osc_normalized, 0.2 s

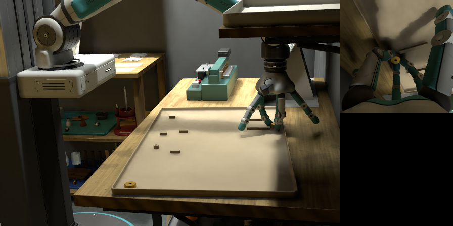R 729 -72 19, 0 0 -100, -37 93 0, 18, tips 0 -18 147, 105 -34 135, 9 12 146, -10 14 147, -104 -34 137. Base. Camera 762 -1355 438, -24 93 -29, 97 23 -6

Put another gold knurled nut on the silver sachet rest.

[0.001, 0.003, 0.063, 0.000, 0.000, 0.000, 0.96, 0.000, 0.000, 0.000, -0.020, 0.007, 0.010, 0.000, 0.000, 0.000, -0.006, -0.005, -0.001, 0.010, 0.005, 0.007, 0.000, 0.000, 0.000]
